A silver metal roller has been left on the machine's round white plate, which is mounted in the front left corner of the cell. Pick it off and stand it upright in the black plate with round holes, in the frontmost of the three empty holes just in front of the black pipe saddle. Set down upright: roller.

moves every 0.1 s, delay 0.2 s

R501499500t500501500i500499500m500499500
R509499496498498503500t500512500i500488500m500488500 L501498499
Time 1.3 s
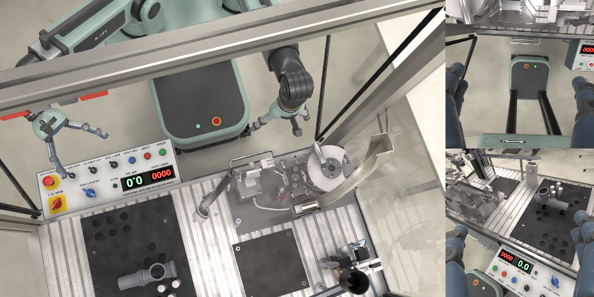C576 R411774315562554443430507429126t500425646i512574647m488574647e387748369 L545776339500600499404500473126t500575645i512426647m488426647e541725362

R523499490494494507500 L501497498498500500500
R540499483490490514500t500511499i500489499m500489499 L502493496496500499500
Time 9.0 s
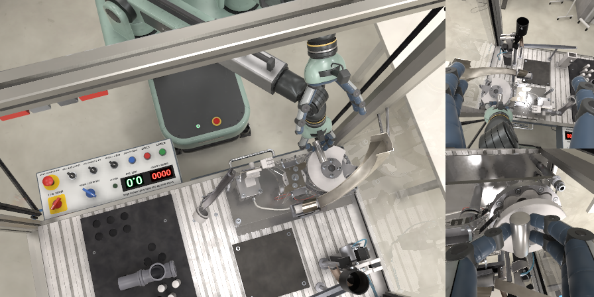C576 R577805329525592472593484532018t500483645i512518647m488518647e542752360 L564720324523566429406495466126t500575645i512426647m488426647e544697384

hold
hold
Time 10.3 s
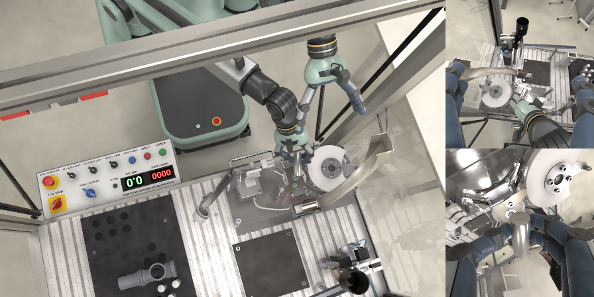C576 R556790314532586461592462490018t500483645i512518647m488518647e517743355 L564720324523566429406495466126t500575645i512426647m488426647e544697384

R459491477504527486500
R459492477506527487500
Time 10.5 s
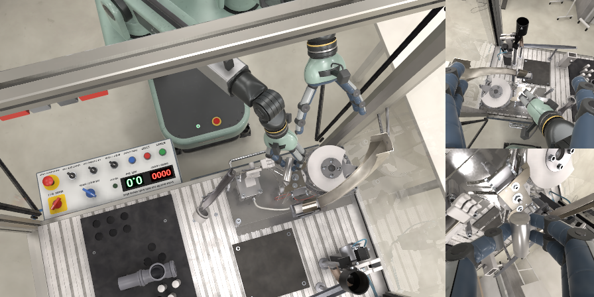C576 R549788310533584457585453474018t500483645i512518647m488518647e510743354 L564720324523566429406495466126t500575645i512426647m488426647e544697384

R458495477507527487500
R458497477507527488500
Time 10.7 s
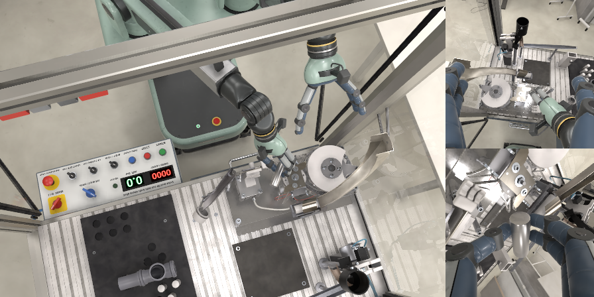C576 R542786306533582454575447460018t500483645i512518647m488518647e505743352 L564720324523566429406495466126t500575645i512426647m488426647e544697384

R458499477507527488500
R458500478507527488500
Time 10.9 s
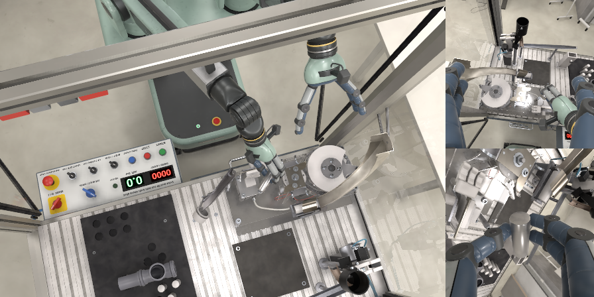C576 R534786301532582452562444446018t500483645i512518647m488518647e499742349 L564720324523566429406495466126t500575645i512426647m488426647e544697384

R457502478507528487500
R457503478507528487500
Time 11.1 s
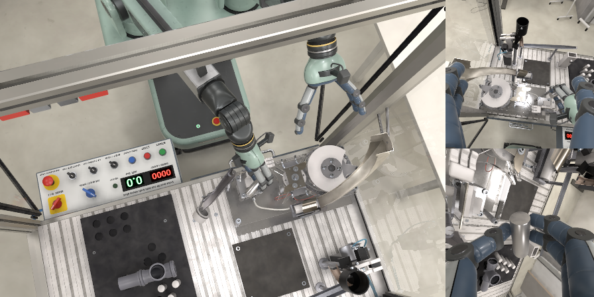C576 R527786297530582451548442434018t500483645i512518647m488518647e494743347 L564720324523566429406495466126t500575645i512426647m488426647e544697384

R458505478506528487500
R459508479506527487500
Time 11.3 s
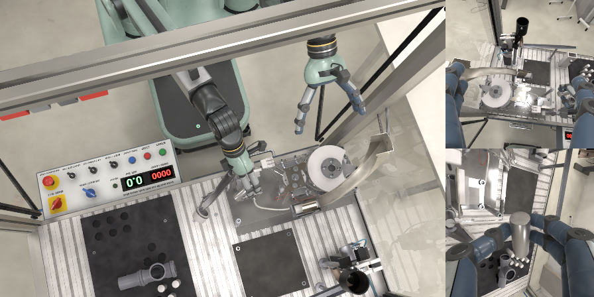C576 R519786293528582450531442424018t500483645i512518647m488518647e489743344 L564720324523566429406495466126t500575645i512426647m488426647e544697384

R459511480504527486500
R459513480502527486500
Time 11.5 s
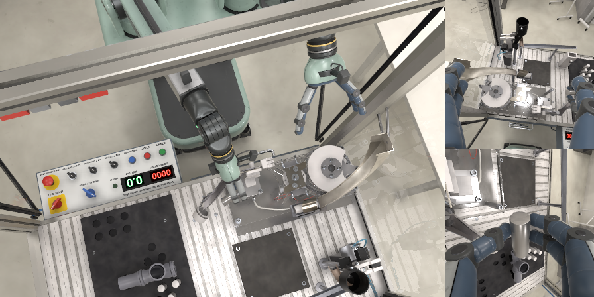C576 R512787289526581448513444418018t500483645i512518647m488518647e484744342 L564720324523566429406495466126t500575645i512426647m488426647e544697384

R459515481499526485500
R460517481497526484500
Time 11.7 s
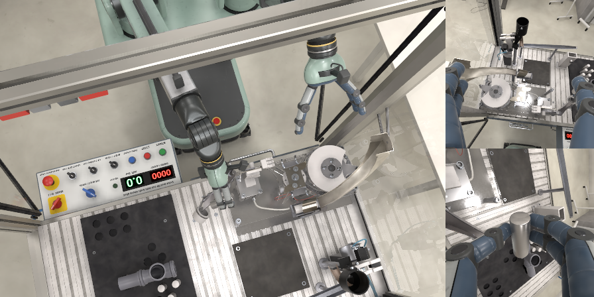C576 R505789285524581446495446416018t500483645i512518647m488518647e479747340 L564720324523566429406495466126t500575645i512426647m488426647e544697384

R461520482495525483500
R462522483495525482500
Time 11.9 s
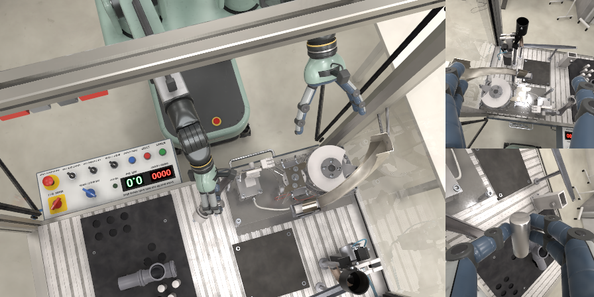C576 R498792282523578442476447419018t500483645i512518647m488518647e473751340 L564720324523566429406495466126t500575645i512426647m488426647e544697384

R462524484495524482500
R463526484495524481500
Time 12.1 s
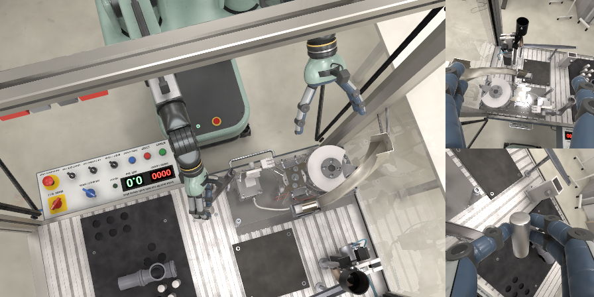C576 R491796278522574437459448425018t500483645i512518647m488518647e468756340 L564720324523566429406495466126t500575645i512426647m488426647e544697384

R464528484494524481500
R465530485494523480500
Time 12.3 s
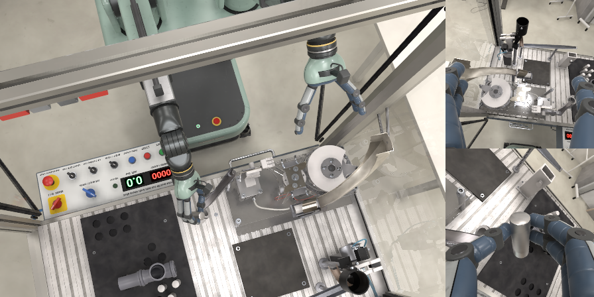C576 R484800275520570431442452434018t500483645i512518647m488518647e464762341 L564720324523566429406495466126t500575645i512426647m488426647e544697384

R465531485493522479500
R465533485493521479500
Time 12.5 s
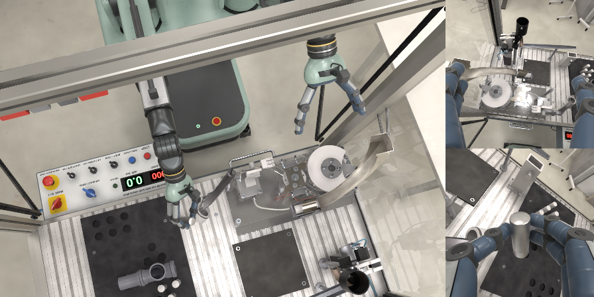C576 R478805272518565426428458445018t500483645i512518647m488518647e460769341 L564720324523566429406495466126t500575645i512426647m488426647e544697384

R465534485493521478500
R465535485493520478500
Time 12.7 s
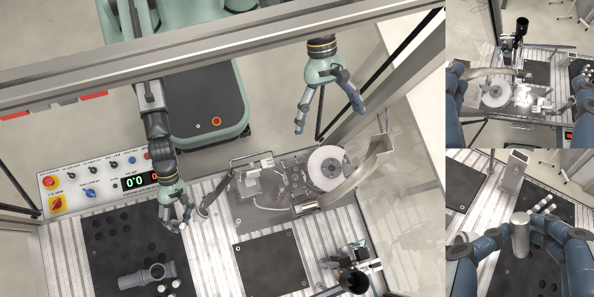C576 R471811269516560422416466457018t500483645i512518647m488518647e456776341 L564720324523566429406495466126t500575645i512426647m488426647e544697384

R466538485492519478500
R466543485490517480500
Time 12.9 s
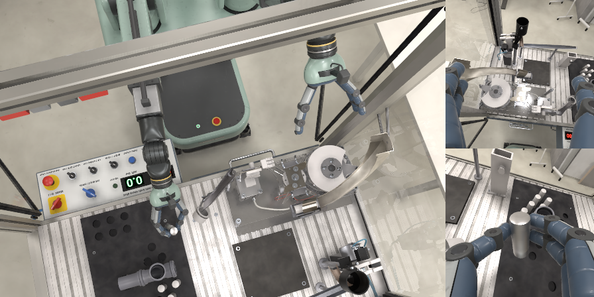C576 R465817266514555417408477469018t500483645i512518647m488518647e452783341 L564720324523566429406495466126t500575645i512426647m488426647e544697384

R469550486488513485500
R473555486488509491500
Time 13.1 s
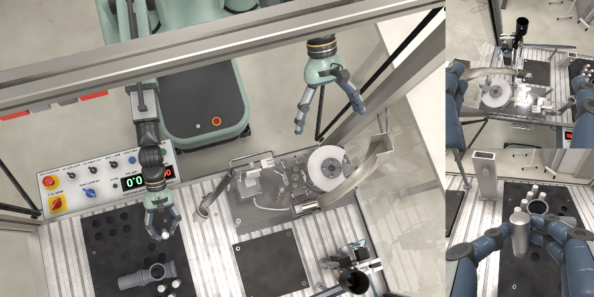C576 R459824263511549413402488481018t500483645i512518647m488518647e449792340 L564720324523566429406495466126t500575645i512426647m488426647e544697384

R480555488488505496500
R485552491490503499500
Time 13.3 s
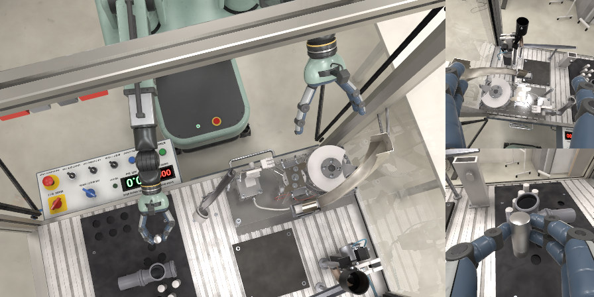C576 R454833260508541409401496489018t500483645i512518647m488518647e446803339 L564720324523566429406495466126t500575645i512426647m488426647e544697384

R490544494492502500500
R492534496
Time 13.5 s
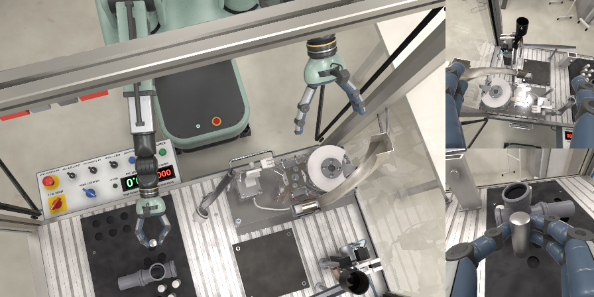C576 R450843258507535406400498492018t500483645i512518647m488518647e444815338 L564720324523566429406495466126t500575645i512426647m488426647e544697384

R496521497
R498510499
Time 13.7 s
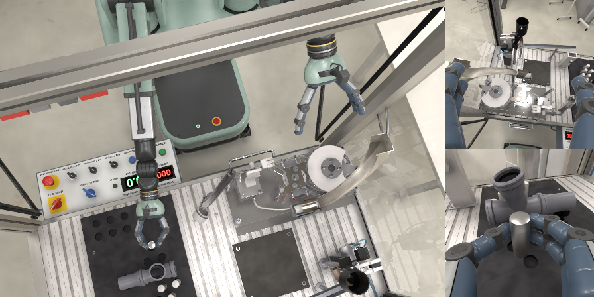C576 R449850257506530405400498493018t500483645i512518647m488518647e444822337 L564720324523566429406495466126t500575645i512426647m488426647e544697384

hold
hold
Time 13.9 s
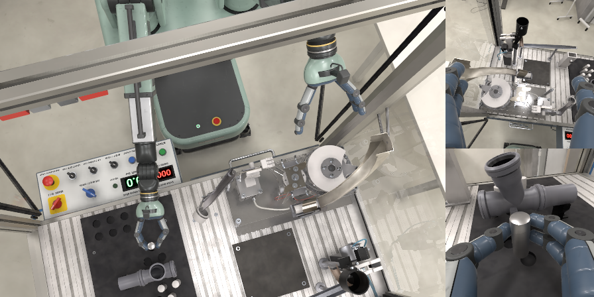C576 R448854256505529405400498494018t500483645i512518647m488518647e443825337 L564720324523566429406495466126t500575645i512426647m488426647e544697384

hold
hold
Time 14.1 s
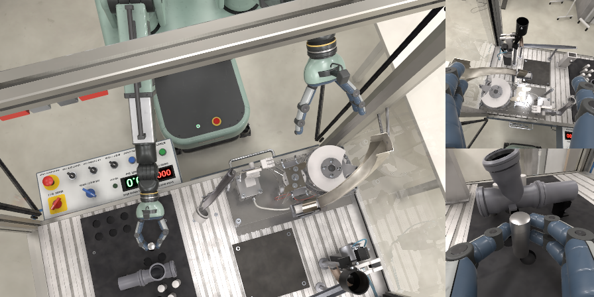C576 R448855256505530405400498494018t500483645i512518647m488518647e443825337 L564720324523566429406495466126t500575645i512426647m488426647e544697384

hold
R501498500t500514495i500487495m500487495
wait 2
